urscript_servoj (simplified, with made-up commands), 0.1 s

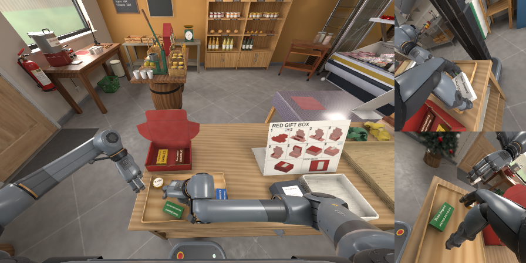R joints 29 36 -79 126 20 -58 25, 317 86 907, -1 0 -100, 34 94 0, 96, tips 17 -13 122, 29 107 123, 6 107 124, -13 40 67. L joints 15 65 -31 91 -81 94 62, 382 284 934, -1 0 -100, 68 74 -1, 74, tips 18 -2 124, 28 -93 125, 6 -93 125, -14 -43 56. Torso joints 764. Base. Head 0 46. Camera 131 0 1521, 70 0 -72, 0 -100 0
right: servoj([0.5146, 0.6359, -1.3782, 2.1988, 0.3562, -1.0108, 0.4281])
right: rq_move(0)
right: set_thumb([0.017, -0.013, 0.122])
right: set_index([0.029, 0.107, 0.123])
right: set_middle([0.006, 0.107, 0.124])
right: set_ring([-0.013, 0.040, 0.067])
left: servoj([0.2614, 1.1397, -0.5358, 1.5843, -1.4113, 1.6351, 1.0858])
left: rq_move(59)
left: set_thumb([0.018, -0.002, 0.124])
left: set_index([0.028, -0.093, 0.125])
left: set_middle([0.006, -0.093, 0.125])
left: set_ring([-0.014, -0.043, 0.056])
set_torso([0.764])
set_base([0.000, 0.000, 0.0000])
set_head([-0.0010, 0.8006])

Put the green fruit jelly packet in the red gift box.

right: servoj([0.4872, 0.5821, -1.4129, 2.1586, 0.2905, -1.0126, 0.4493])
right: set_index([0.029, 0.106, 0.123])
left: servoj([0.2503, 1.1480, -0.5027, 1.5345, -1.3772, 1.6042, 1.1295])
left: rq_move(99)
left: set_thumb([0.020, -0.035, 0.120])
left: set_index([0.027, -0.076, 0.125])
left: set_middle([0.006, -0.076, 0.123])
left: set_ring([-0.013, -0.043, 0.056])
